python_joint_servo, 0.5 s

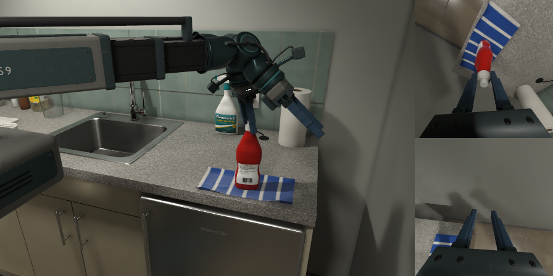R joints 43 73 72 -38 -59 -123, 460 -717 1184, 3 -74 -67, -100 -4 0, 34. L joints -52 218 221 0 -75 0, 609 -538 1114, 15 -20 -97, 79 62 0, 30. Torso joints 856. Camera -204 -693 1415, 87 31 -38, 33 -94 0
right.servo_j([0.742, 0.073, 0.072, -0.664, -1.022, -2.155])
right.gripper.move(0.034)
left.servo_j([-0.901, 0.218, 0.221, 0.002, -1.314, -0.003])
left.gripper.move(0.030)
torso.move(0.856)

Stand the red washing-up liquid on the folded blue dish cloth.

right.servo_j([0.742, 0.072, 0.072, -0.665, -1.021, -2.154])
left.servo_j([-0.901, 0.218, 0.221, 0.002, -1.312, -0.003])
left.gripper.move(0.066)
